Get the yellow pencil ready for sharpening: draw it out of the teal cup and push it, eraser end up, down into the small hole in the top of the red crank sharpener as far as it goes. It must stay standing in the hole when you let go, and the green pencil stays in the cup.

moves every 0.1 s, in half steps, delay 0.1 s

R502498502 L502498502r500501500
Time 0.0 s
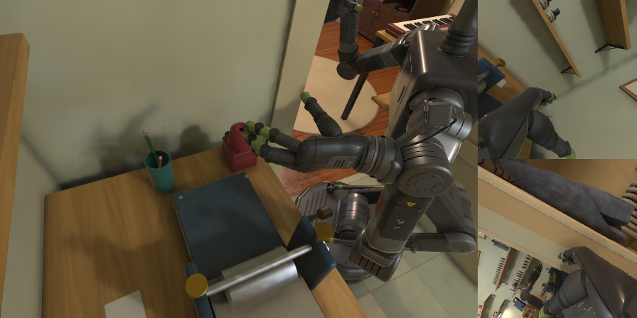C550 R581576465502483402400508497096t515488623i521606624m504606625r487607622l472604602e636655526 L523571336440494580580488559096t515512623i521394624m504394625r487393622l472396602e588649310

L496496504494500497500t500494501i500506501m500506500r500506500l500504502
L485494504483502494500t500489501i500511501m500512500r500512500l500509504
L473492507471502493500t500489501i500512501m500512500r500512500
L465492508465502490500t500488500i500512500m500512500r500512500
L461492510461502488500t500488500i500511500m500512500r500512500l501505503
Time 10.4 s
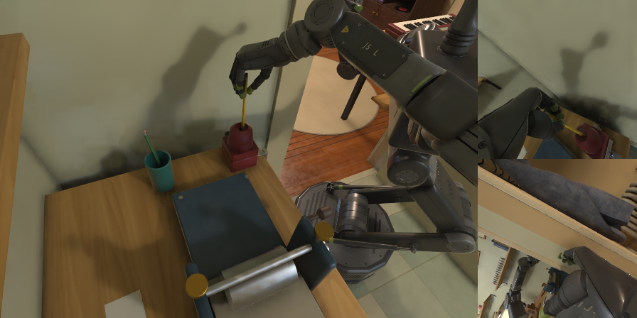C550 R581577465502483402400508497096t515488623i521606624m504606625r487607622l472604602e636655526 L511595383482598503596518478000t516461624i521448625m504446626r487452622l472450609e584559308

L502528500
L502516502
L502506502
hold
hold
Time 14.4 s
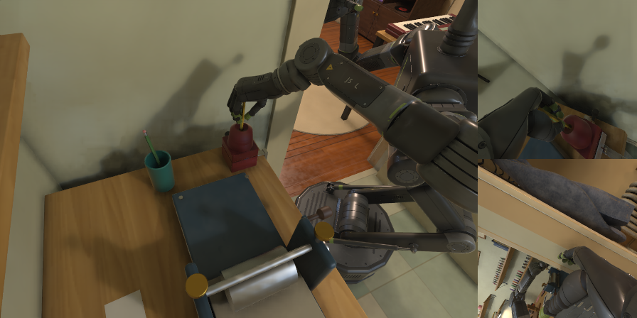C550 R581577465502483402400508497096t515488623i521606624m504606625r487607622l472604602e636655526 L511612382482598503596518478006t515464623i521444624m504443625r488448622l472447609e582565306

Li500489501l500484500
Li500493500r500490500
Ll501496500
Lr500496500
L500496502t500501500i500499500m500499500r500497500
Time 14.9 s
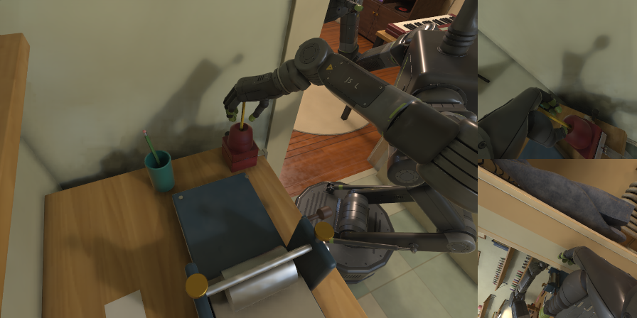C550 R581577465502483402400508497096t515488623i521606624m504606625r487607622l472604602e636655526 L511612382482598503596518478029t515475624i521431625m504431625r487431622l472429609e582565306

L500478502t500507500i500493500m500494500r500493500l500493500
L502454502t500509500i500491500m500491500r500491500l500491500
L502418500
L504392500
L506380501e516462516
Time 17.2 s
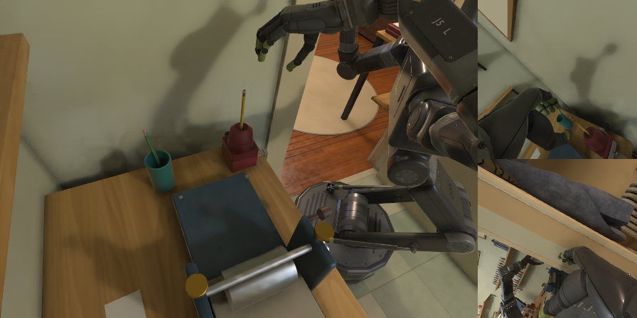C550 R581576465502483402400508497096t515488623i521606624m504606625r487607622l472604602e636655526 L526572380468595505592532478048t515484624i521422625m504422625r487422622l473419610e594557303

done
